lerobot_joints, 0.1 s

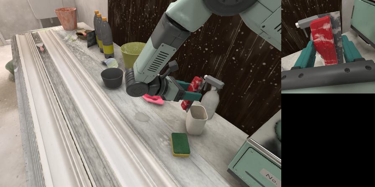R joints -38 54 0 98 -29 95 -19, 323 81 926, -35 -87 -33, -93 35 7, 60. Camera 58 496 1288, 64 -44 -63, -57 -82 0
{"j1.pos": -37.5, "j2.pos": 53.7, "j3.pos": -0.4, "j4.pos": 97.6, "j5.pos": -28.7, "j6.pos": 95.5, "j7.pos": -19.0, "grip.pos": 64}

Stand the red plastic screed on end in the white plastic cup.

{"j1.pos": -36.8, "j2.pos": 56.0, "j3.pos": -2.6, "j4.pos": 99.0, "j5.pos": -27.5, "j6.pos": 97.5, "j7.pos": -16.2, "grip.pos": 62}
